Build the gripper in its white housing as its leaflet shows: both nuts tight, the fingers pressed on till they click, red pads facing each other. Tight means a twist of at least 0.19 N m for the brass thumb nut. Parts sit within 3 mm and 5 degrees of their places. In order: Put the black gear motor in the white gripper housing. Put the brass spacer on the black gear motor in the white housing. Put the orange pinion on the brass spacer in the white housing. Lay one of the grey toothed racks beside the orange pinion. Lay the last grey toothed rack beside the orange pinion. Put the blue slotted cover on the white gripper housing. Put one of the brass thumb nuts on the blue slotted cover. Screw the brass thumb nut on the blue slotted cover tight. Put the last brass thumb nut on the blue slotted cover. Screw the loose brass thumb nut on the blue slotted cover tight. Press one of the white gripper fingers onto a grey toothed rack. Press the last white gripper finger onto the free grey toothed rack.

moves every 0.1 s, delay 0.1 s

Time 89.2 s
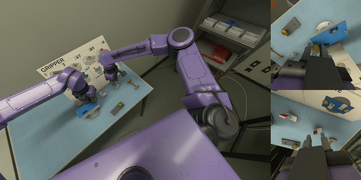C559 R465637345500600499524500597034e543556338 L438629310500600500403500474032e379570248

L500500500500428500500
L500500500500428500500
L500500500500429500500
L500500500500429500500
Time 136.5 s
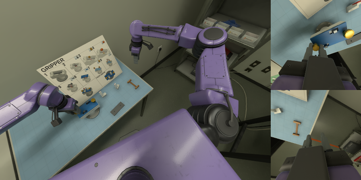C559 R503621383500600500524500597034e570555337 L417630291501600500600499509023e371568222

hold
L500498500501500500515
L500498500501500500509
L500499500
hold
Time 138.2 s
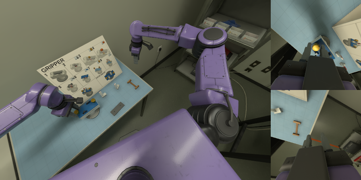C559 R503622383500600500524500597034e570555337 L418630290500600500487500599032e371573222

L501500501501430500500e501511500
L500500500500429500500
L500500500500429500500
L500500499500429500500
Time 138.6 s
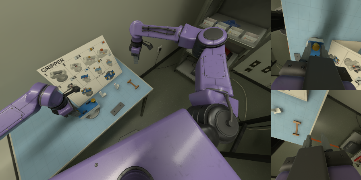C559 R503622383500600499524500597034e570555337 L418630291499600500420499560032e371576221

L500500500500429500500
L500500500500430500500e501512499
L500500500500430500500
L500500500500430500500
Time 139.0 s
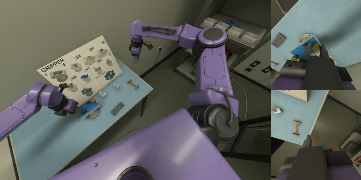C559 R503621383500600499524500597034e570555337 L419630292499600500401499485032e372580221

L500499500500429500500
L500499500500429500500
L500500500500429500500e502513499
L500500500500429500500
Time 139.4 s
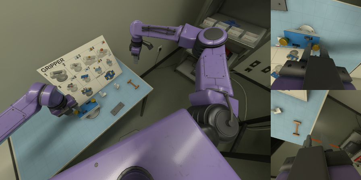C559 R503621383500600500524500597034e570555337 L418629292500600500442500418032e372583221

L501501500500429500500
L500500500500429500500
L500500500500430500500
L500500499500430500500e504516500
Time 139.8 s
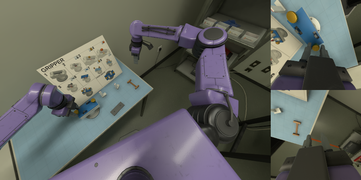C559 R503621383500600499524500597034e570555337 L417629292500600500519500402032e373587221

L500500500500430500500
L500501500500429500500
L500500500500429500500
L500500500500429500500
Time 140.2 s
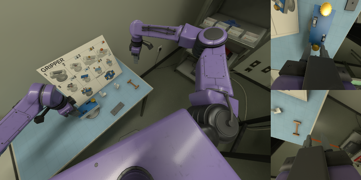C559 R503621383500600499524500597034e570555337 L417629292500600500583500445032e375592221

L500500500500430500500
L500501500500430500500e514532503
L500501500500441499500
L500501499500462499500
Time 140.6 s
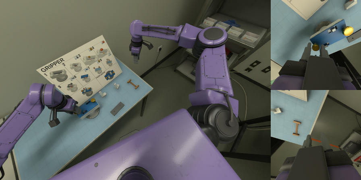C559 R503621383500600499524500597034e570555337 L417629291500600501598499519032e378600222

hold
hold
hold
L501500500
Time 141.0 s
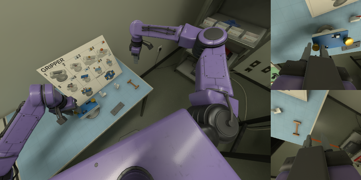C559 R503621383500600499524500597034e570555337 L416629291501600501594499534032e380604222

L501500500500500500467
hold
L500500500
hold
L500500500500504500500
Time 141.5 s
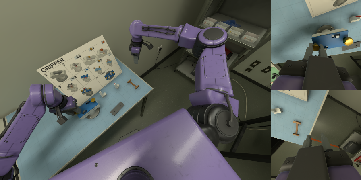C559 R503621383500600499524500597034e570555337 L417629291501600501594499534023e380605222

L500500500500523500500
L500500500500545500500
L500500500500562500500e489476499
L500499500500569501500e486469498
